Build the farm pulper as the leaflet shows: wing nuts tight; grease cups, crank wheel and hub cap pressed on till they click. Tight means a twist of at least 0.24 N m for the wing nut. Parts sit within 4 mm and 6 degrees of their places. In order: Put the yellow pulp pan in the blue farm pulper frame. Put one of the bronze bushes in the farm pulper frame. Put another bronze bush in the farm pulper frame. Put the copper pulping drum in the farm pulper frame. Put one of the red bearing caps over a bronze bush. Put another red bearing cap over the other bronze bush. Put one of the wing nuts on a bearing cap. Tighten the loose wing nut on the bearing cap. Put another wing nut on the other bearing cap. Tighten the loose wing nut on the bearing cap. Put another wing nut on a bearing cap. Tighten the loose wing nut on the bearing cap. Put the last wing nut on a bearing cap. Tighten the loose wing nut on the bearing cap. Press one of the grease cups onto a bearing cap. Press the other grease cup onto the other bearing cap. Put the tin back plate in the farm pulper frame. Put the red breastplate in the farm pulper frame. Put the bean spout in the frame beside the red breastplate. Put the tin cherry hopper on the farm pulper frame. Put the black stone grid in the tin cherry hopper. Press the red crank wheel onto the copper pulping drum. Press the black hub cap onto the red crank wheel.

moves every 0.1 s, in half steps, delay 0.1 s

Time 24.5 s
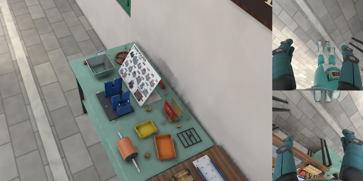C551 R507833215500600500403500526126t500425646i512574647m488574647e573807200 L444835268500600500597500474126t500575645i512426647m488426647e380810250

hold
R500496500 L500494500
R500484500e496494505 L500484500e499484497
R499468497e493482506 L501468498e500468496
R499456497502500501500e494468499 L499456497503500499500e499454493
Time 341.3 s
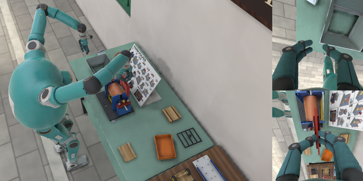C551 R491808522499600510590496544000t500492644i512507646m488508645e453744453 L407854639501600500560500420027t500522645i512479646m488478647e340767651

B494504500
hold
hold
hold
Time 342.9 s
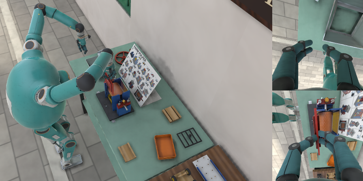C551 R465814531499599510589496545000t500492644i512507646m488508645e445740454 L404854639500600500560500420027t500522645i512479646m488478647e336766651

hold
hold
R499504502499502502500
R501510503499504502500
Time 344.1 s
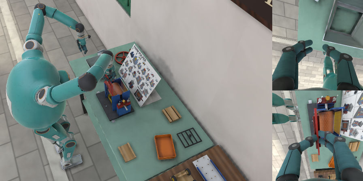C551 R465818531499600509590497543000t500492644i512507646m488508645e447741456 L404854639500600500560500420027t500522645i512479646m488478647e336766651

R490512517487500494500
R497502507495500498500e494490519
hold
hold
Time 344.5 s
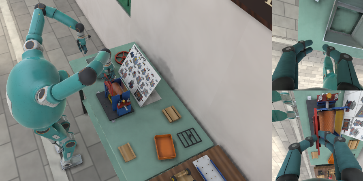C551 R464821533503600501590497544000t500492644i512507646m488508645e446739463 L404854639500600500560500420027t500522645i512479646m488478647e336767651

R497516501
R498538504
R497560501
R498572499
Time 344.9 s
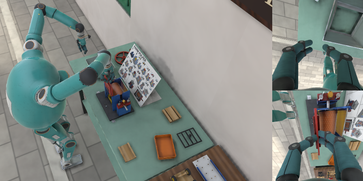C551 R464827533503600501590497544000t500492644i512507646m488508645e447740464 L404854639500600500560500420027t500522645i512479646m488478647e336766651

R498580499e517522525
R499576502
R498558504
R498536504
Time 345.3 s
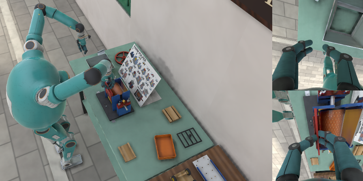C551 R464844533503600501590497543000t500492644i512507646m488508645e451745469 L404854639500600500560500420027t500522645i512479646m488478647e336767651

R498522504
R498516504
Re505508498
R498500504
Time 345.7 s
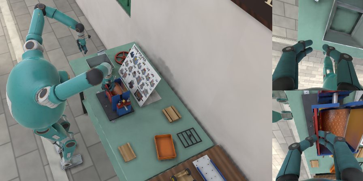C551 R464849533503600501590497544000t500492644i512507646m488508645e453748472 L404854639500600500560500420027t500522645i512479646m488478647e336767651

hold
hold
R498496504t500519490i500481490m500483491
Rt500507497i500493497m500494497
Rt500499500i500501500m500501500
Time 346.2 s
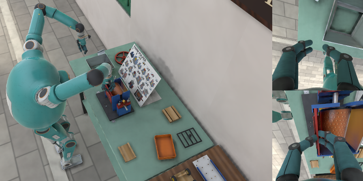C551 R464849533503600501590497544000t500492644i512508647m488508645e454749471 L404854639500600500560500420027t500522645i512479646m488478647e336766651

Rt500498500i500502500m500502500
Rt500497500i500503500m500503500
Rt500497500i500504500m500504500
Rt500487500i500513500m500512501
hold
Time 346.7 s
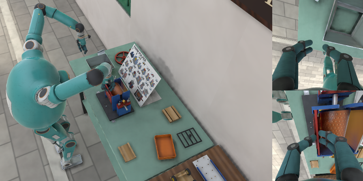C551 R463849534503600502590497544006t500488645i512511647m488511645e454749471 L404854639500600500560500420027t500522645i512479646m488478647e336766651

hold
Rt500496501
Rm500502500
hold
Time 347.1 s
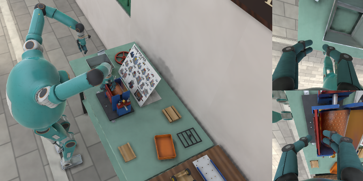C551 R463849534503600501590497544029t500476645i512522647m488522647e454748471 L404854639500600500560500420027t500522645i512479646m488478647e336766651

hold
R500482500t500492500i500508500m500508500
R500462500t500484500i500517500m500517500
R501452498t500476500i500524500m500524500
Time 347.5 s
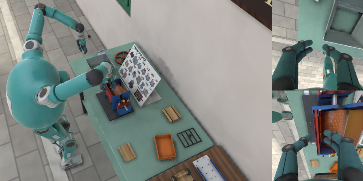C551 R464846534503600502590497544036t500473646i512526647m488526647e453748471 L404854639500600500560500420027t500522645i512479646m488478647e336766651

R501456498
R501472498
hold
R500500500
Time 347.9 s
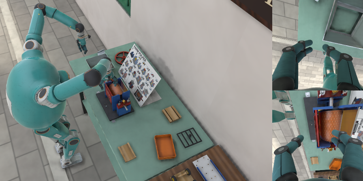C551 R464839533503600502590497544078t500452646i512547647m488547647e451745467 L404854639500600500560500420027t500522645i512479646m488478647e336766651

hold
B500500501
B502503507
B506510517
B510517530
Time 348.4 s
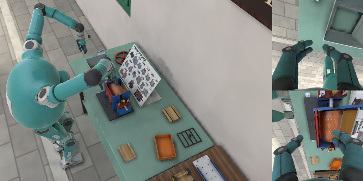C551 R463839534503600502590497544079t500451646i512547647m488548647e452745468 L403853640500600500561500421027t500522645i512479646m488478647e335766652

B513524542
B515529551
B516532558
B517534562
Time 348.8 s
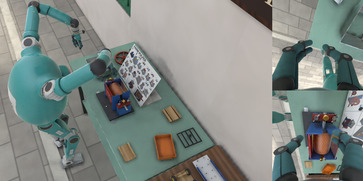C551 R461839558502600502584497554079t500451646i512547647m488548647e457745491 L389854656500600500570500428027t500522645i512479646m488478647e320766660

B518535563
B518535562
B517532558
B515528551
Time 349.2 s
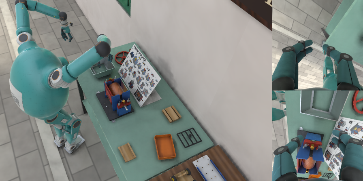C551 R451839595502600502572497569079t500451646i512547647m488548647e460745528 L363854677500600500582500442027t500522645i512479646m488478647e294766668

B512523542
B509517531
B505510518
hold
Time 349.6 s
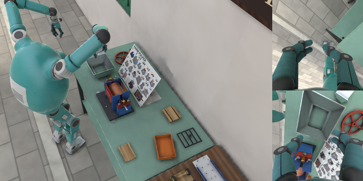C551 R440839619502600502563497578079t500451646i512547647m488548647e458745554 L342854689501600500589499454027t500522645i512479646m488478647e275766671

hold
hold
hold
hold
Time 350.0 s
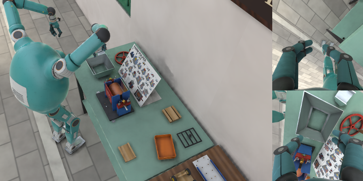C551 R440839620502600503562497578079t500451646i512547647m488548647e457745556 L340853689500600500589500455027t500522645i512479646m488478647e273766671

hold
hold
hold
R500514529499488497500
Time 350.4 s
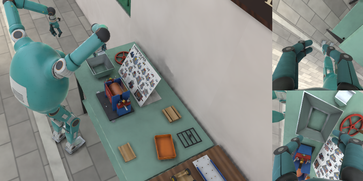C551 R439839621502600503562497578079t500451646i512547647m488548647e457745556 L340854690500600500589500455027t500522645i512479646m488478647e273766671

R502528560500476496500
R499540581499464493500
R496542588499454493500
R491542588499450493500e472548582
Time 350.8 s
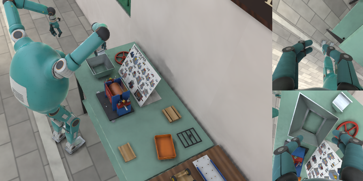C551 R440844631504600502548496587080t500451646i512547647m488548647e456751566 L340854690500600500589500455027t500522645i512479646m488478647e273766671

R493542589499448493500e467552577
R493542589498446490500
R495542590498448490500
R493548593497450492500
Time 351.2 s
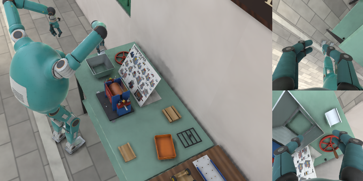C551 R439853650509600502511497599080t500451646i512548647m488548647e449762584 L340853690500600500589500455027t500522645i512479646m488478647e273766671

R493548593497454492500
R495554570498470495500
R496554542499484497500
R500536520
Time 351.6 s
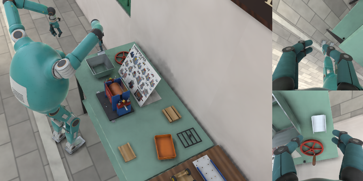C551 R438864669513599502480500598080t500451646i512548647m488548647e440780597 L340854690500600500589500455027t500522645i512479646m488478647e273766671

hold
hold
hold
R494518499501500498500e493502506
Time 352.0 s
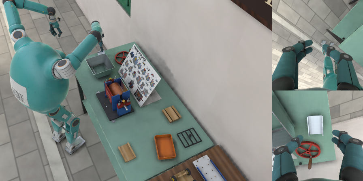C551 R438868671513599503477500597080t500451646i512548647m488548647e438785600 L340853690500600500589500455027t500522645i512479646m488478647e273766671

R489536500e490510507
R494546495
R503548493
R505556494
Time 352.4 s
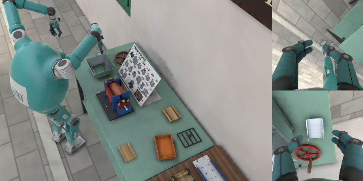C551 R436875671514599503477500597080t500451646i512548647m488548647e437787601 L340854690500600500589500455027t500522645i512479646m488478647e273767671

R501562498
R500550500
R500534500
R501516498
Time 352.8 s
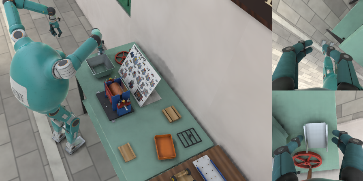C551 R437886670514599503477500597080t500451646i512548647m488548647e436795601 L340854690500600500589500455027t500522645i512479646m488478647e273767671

hold
hold
hold
Rt500509500i500492500m500492500
Rt500512500i500489500m500488500
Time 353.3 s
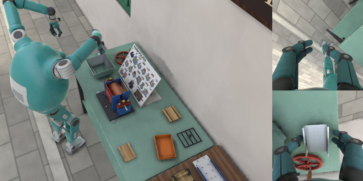C551 R437888670514599503477500597080t500451646i512548647m488548647e436797601 L340854690500600500589500455027t500522645i512479646m488478647e273767671

Ri500489500m500488500
Rt500510500i500488500m500488500
Rt500500499i500499500m500499500
Rt500503499i500499499m500499499
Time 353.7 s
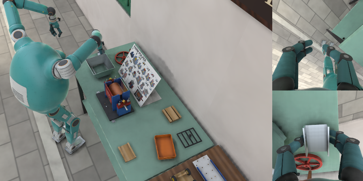C551 R437888670514599503477500597057t500462646i512536647m488536647e436797601 L340854690500600500589500455027t500522645i512479646m488478647e273767671

Rt500508498i500496499m500496499
Rt500518497i500487498m500487498
Rt500516497
Rt500516497i500487498m500487498
R498492504m500487498
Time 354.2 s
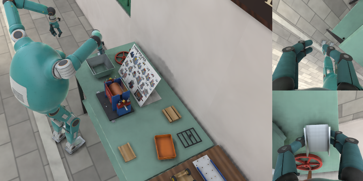C551 R437888670514599503477500597051t500466645i512534646m488534646e436797601 L340854690500600500589500455027t500522645i512479646m488478647e273767671

R497480507
R496460509e495470502
R498442505e501456498
R499446502e504462495
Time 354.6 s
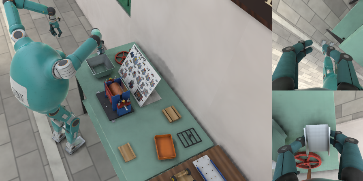C551 R436884671514599503477500597051t500466645i512534647m488534646e435794602 L340854690500600500589500455027t500522645i512479646m488478647e273767671

R500472500
hold
hold
hold
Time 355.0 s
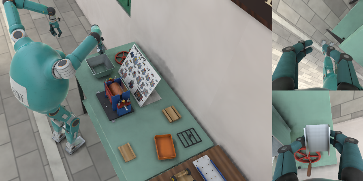C551 R436877671514599503477500597051t500466645i512534647m488534646e436789601 L340854690500600500589500455027t500522645i512479646m488478647e273766671

R495466491500496500500
R490432478500488500500
R488412464500472500500
R483412451499460502500e538412454
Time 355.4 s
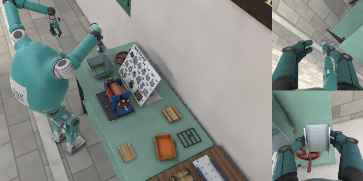C551 R435870669514599504473500596051t500466645i512534647m488534646e439783599 L340854690500600500589500455027t500522645i512479646m488478647e273766671

R479412449499452502500e534416449
R476414452499450502500e529428450
R477416454500450500500
R478420457498454499500
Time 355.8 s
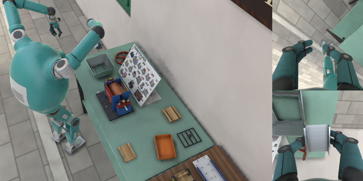C551 R431851659511599509443499582051t500466645i512534647m488534646e446765588 L340854690500600500589500455027t500522645i512479646m488478647e273766671

R480426461498462499500
R485444465500474500500
R492468479500486500500
hold
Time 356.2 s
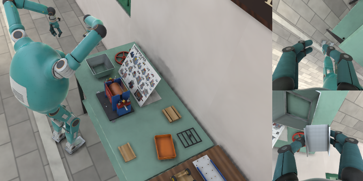C551 R427836650509599512422500563051t500466645i512534647m488534646e450756578 L340854690500600500589500455027t500522645i512479646m488478647e273766671

hold
hold
R498500499
B499497497
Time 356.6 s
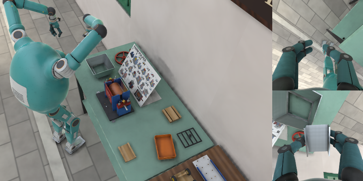C551 R426835650509599512421500561051t500466645i512534647m488534646e451755578 L340854690500600500589500455027t500522645i512479646m488478647e273766671

B497493492
B494488487
B492483481
R502498496 B490479476
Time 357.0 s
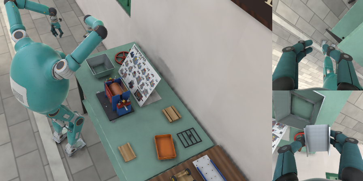C551 R429835645509599511422500563051t500466645i512534646m488534646e452755573 L344854688500600500588500453027t500522645i512479646m488478647e277766670

B487475472
B486471468
B484468464
B483466462
